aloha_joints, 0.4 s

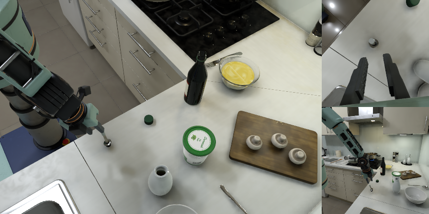R joints 101 60 25 97 -17 21 -130, 169 -574 99, 27 -8 -96, 80 -53 27, 26. Torso joints 380. Camera 95 -973 794, 34 44 -83, 82 -58 3
[1.757, 1.045, 0.440, 1.698, -0.288, 0.364, -2.277, 0.33, 0.380]

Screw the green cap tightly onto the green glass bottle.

[1.760, 1.061, 0.437, 1.687, -0.293, 0.359, -2.283, 0.33, 0.380]
